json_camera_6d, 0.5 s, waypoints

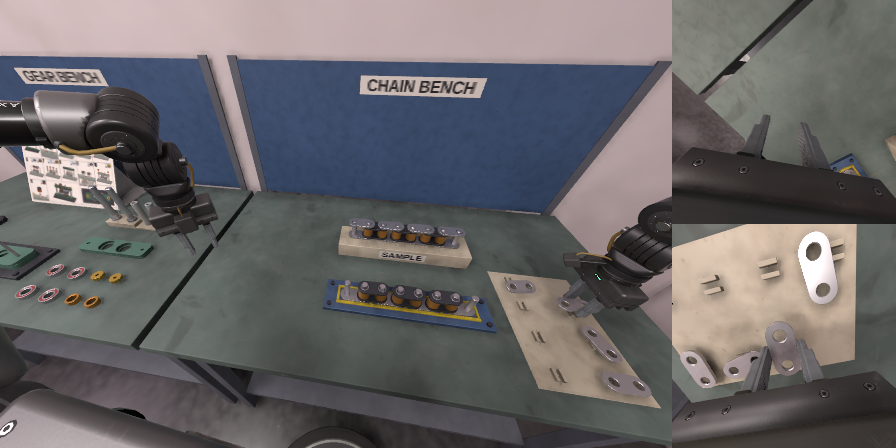R 594 197 553, 1 75 66, 15 -65 75, 36. L -318 51 535, 0 75 66, 86 -34 39, 39. Base. Camera 561, 0 -75 -66
{"right": {"position": [0.594, 0.197, 0.553], "rotation": [-0.989, -0.090, 0.120, 0.150, -0.650, 0.745], "gripper": 0.036}, "left": {"position": [-0.318, 0.051, 0.535], "rotation": [-0.516, -0.564, 0.645, 0.857, -0.340, 0.388], "gripper": 0.039}, "base": [0.000, 0.000, 0.000]}

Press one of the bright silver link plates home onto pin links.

{"right": {"position": [0.491, 0.149, 0.514], "rotation": [-0.989, -0.090, 0.119, 0.149, -0.648, 0.747], "gripper": 0.000}, "left": {"position": [-0.319, 0.051, 0.536], "rotation": [-0.516, -0.563, 0.645, 0.857, -0.340, 0.388], "gripper": 0.039}, "base": [0.000, 0.000, 0.000]}
